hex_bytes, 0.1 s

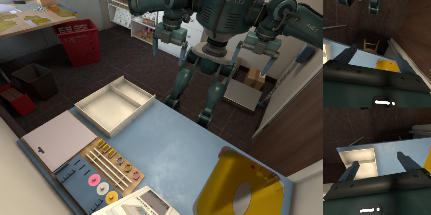R 53 337 590, 0 100 0, 86 0 -51, 110. L 373 325 541, 0 100 0, 86 0 -51, 110. Base. Camera 1371, 6 74 67, 100 -8 0

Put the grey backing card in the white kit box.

80080080080080080000080080080080080080000090682B7E5
